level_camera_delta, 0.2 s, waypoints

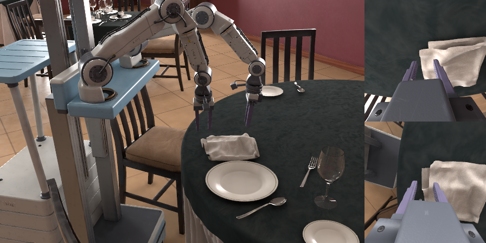R 62 761 1506, 0 99 15, 100 0 -1, 38. L 251 761 1552, -13 99 -1, -4 -1 -100, 38. Camera 839, -2 44 90, 100 4 0

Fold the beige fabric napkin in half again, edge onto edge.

R499501505500504500500 L500500504501497500500
